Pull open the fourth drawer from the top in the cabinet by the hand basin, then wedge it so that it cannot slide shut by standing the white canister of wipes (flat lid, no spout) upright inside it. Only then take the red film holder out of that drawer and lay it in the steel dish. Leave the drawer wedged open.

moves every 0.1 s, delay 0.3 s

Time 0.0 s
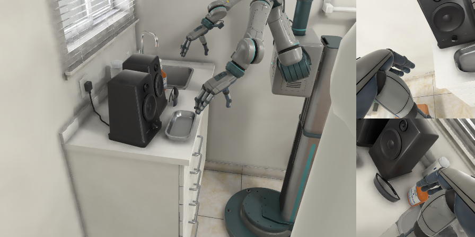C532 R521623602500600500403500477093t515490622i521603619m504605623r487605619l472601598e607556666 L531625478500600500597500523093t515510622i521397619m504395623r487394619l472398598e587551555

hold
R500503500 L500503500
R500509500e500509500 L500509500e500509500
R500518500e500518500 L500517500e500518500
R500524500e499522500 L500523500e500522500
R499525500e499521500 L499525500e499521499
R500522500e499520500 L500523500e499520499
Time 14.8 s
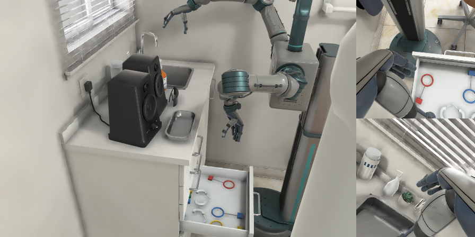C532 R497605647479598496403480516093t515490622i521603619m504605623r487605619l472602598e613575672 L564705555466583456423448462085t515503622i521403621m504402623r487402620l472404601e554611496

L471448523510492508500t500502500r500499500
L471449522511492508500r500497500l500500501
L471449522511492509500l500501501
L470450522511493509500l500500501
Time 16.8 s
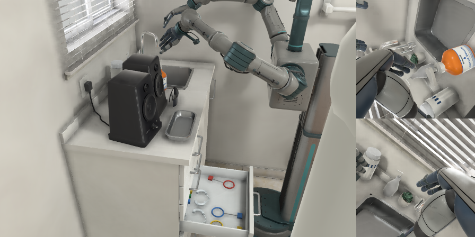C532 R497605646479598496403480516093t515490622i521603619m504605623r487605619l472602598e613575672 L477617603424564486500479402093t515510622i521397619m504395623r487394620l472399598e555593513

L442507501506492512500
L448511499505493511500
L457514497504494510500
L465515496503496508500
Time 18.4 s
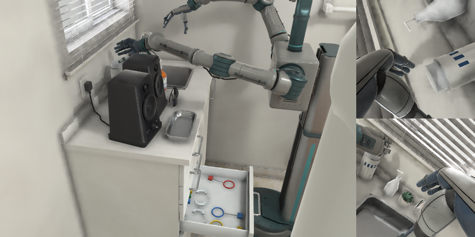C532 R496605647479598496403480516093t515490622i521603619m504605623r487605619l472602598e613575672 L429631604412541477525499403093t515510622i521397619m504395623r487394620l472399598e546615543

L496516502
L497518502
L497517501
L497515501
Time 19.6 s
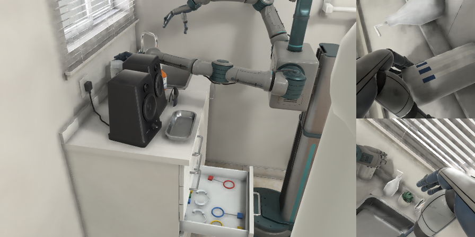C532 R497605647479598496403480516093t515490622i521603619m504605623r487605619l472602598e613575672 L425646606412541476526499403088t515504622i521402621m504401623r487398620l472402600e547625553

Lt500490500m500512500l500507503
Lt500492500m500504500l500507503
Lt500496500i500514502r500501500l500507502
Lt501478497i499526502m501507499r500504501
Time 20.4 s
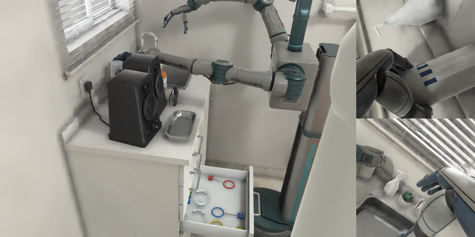C532 R497605647479598496403480516093t515490622i521603619m504605623r487605619l472602598e613575672 L425646606412541476526499403062t515491622i521412623m504415623r487398620l472417606e547625553

Ll500501500
Ll500502501
hold
Ll501500500
L500500501l501501500
hold
L500500501
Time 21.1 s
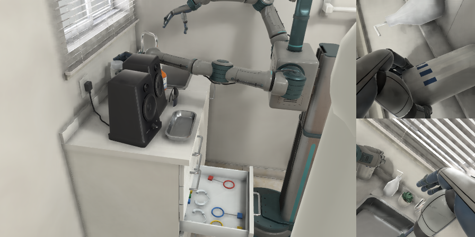C532 R497605646479598496403480516093t515490622i521603619m504605623r487605619l472602598e613575672 L425646606412541476526499403062t515490623i521411623m504415623r488402622l472416606e547625553

Ll500499500
hold
hold
L503488501l500502500
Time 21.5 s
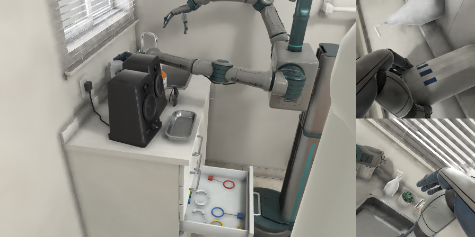C532 R497605646479598496403480516093t515490622i521603619m504605623r487605619l472602598e613575672 L425646606412541476526499403062t515490623i521411623m504415623r488402622l472415606e548625553

L506476500
L509468497
L512465497l500497499
L514461497l500495499
L517456496500501500500
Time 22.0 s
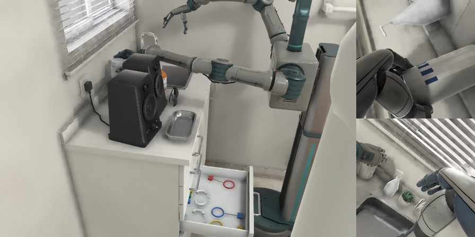C532 R496606647479598496403480516093t515490622i521603619m504605623r487605619l472602598e613575672 L427640606412541476526499403061t516490623i521411623m504415623r488402622l472416606e546619546

L523450495500502500500
L530445493500503500500
L536443491500504500500t502456485l500502500e512465468
L540446491501505500500e515468467
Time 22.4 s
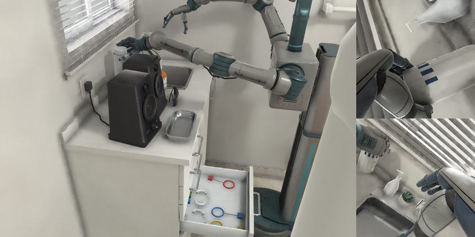C532 R496605647479598496403480516093t515490622i521603619m504605623r487605619l472602598e613575672 L433622604412541477525499403061t516490623i521411623m504415623r488402622l472412605e547608536

L547450491501506500500l501500500
L553457492500508500500l500496499
L560469493500510500500
L565483495500511499500t501456486l500501500
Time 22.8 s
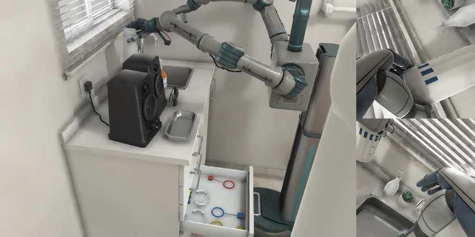C532 R496605647479598496403480516093t515490622i521603619m504605623r487605619l472602598e613575672 L449598601410540483519500402061t516490623i521411623m504415623r488402622l472413605e553594521

L567500499500512499500
L564514503500512499500
L561525507499512499500l500498499
L558531510499512499500
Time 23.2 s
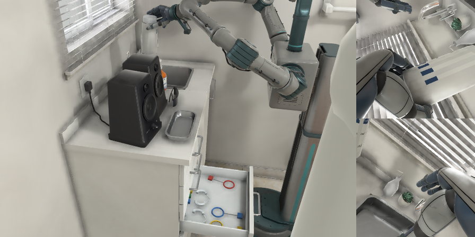C532 R497605646479598496403480516093t515490622i521603619m504605623r487605619l472602598e613575672 L476588598408540497504500400061t516490622i521411623m504415623r488402622l472411604e561590502

L558534514500513499500l500496499
L557533518500514499500l500495499
L554533521500514499500
L553533524499513499500l500501500
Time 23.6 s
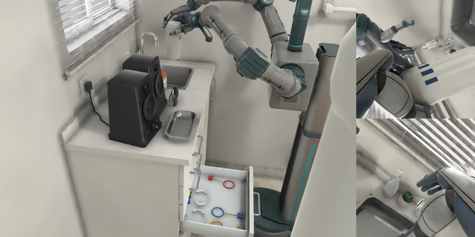C532 R496605647479598496403480516093t515490622i521603619m504605623r487605619l472602598e613575672 L503599602409540513485499401061t515490622i521411623m504415623r488402622l472410604e566595490

L551532525499514498500
L551535526499515497500
L548538524498516497500l500497499
L544541522498516496500
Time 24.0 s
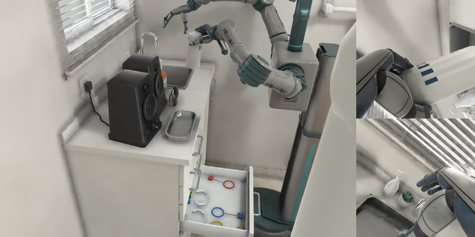C532 R496605646479598496403480516093t515490622i521603619m504605623r487605619l472602598e613575672 L527614612414541531466498406061t515490622i522411623m504415623r488402622l472408603e564598489

L540548519499517496500
L533552515500518496500l500501500e479537509
L526558509501519498500e481551503
L519562502503520500500
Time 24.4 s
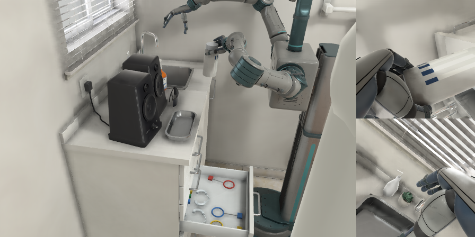C532 R497605647479598496403480516093t515490622i521603619m504605623r487605619l472602598e613575672 L548632622426546549444498417061t515490622i522411623m504415623r488402622l472406602e558603495

L515565491504520501500t503456486l500497499
L512564482504519503500
L509562472503518503500
L505557464501516503500l500501500
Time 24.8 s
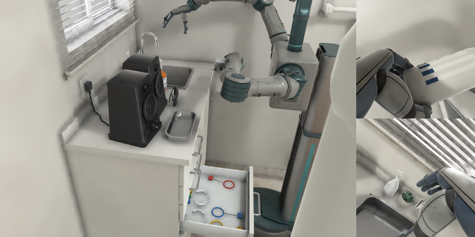C532 R496605647479598496403480516093t515490622i521603619m504605623r487605619l472602598e613575672 L559658626444546569423501436061t515489622i522411623m503415623r488402622l472407602e553622494

L501551457500514502500e505479498
L500546451499512501500e507487494
L499540445498510501500l500497499e510491489
L498536441498508500500e512493486
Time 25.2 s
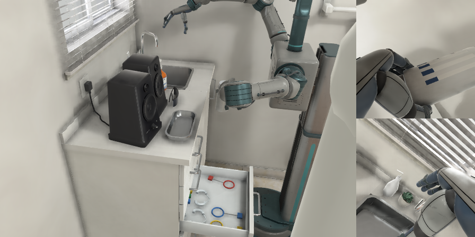C532 R497605647479598496403480516093t515490622i521603619m504605623r487605619l472602598e613575672 L564684613462540584409500459061t515490622i522411623m503415623r488402622l472405602e556618490

L498532441498507500500e512495486
L497531440498506500500l500501500e513499485
L496528440498505500500
L496526437499504500500
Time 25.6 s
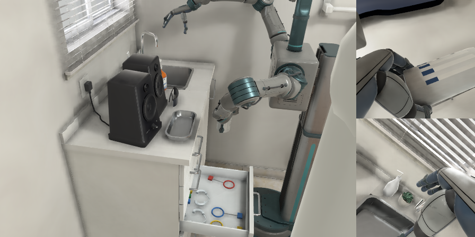C532 R497605646479598496403480516093t515490622i521603619m504605623r487605619l472602598e613575673 L564702588475540588404499473061t515490622i522411623m503415623r488402622l472403601e561616484

L496525436499503500500l500497499
L497524439499503500500
L497523442e511511488
L497522447e510513489
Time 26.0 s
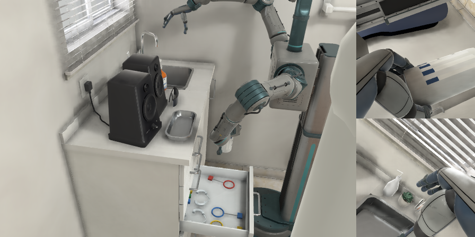C532 R496605647479598496403480516093t515490622i521603619m504605623r487605619l472602598e613575672 L563714561482540590402499480061t515490622i522411623m503415623r488402622l472404601e566617477

L497518457m501516498l500502501e508510492
L497512471
L497506486
hold
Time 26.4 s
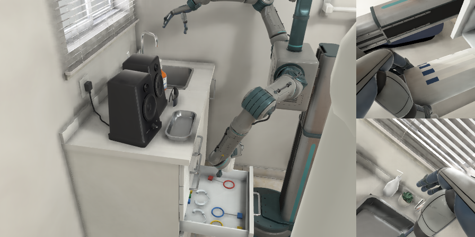C532 R496605646479598496403480516093t515490622i521603619m504605623r487605619l472602598e613575672 L563724537484541590401499483061t515490622i522411623m503415623r488402622l472401600e570622473

hold
L499499500
hold
hold
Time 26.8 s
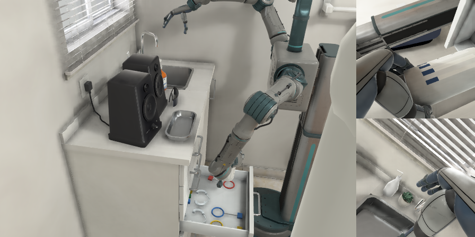C532 R496605647479598496403480516093t515490622i521603619m504605623r487605619l472602598e613575672 L562726532484541590402499483062t515490622i522411623m504415623r488402622l472403601e571624473

hold
hold
L500500499
hold
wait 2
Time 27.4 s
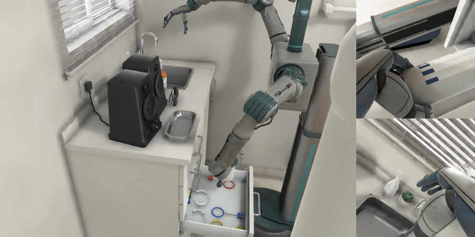C532 R496605646479598496403480516093t515490622i521603619m504605623r487605619l472602598e613575672 L562726531484541590402499482062t515490622i522411623m504415623r488402622l472403601e571624473

L497508493498497500500
L494517486496495500500
L492524482495493499500
L492529481495493499500
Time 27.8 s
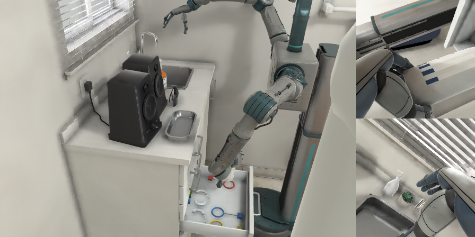C532 R497605647479598496403480516093t515490622i521603619m504605623r487605619l472602598e613575672 L562727531483541589402499482061t515489622i522411623m504415623r488402622l472403601e571624473

L495530485496495500500
L497529491498497500500
L498527495499498500500
L499525497
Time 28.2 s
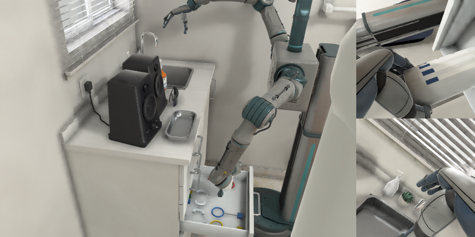C532 R496605646479598496403480516093t515490622i521603619m504605623r487605619l472602598e613575672 L558739523475547584404498473061t515490622i522411623m504415623r488402622l472403601e569632474

L500518499
L500513499
L500511499
L501510500t504456486i498530498m501516497
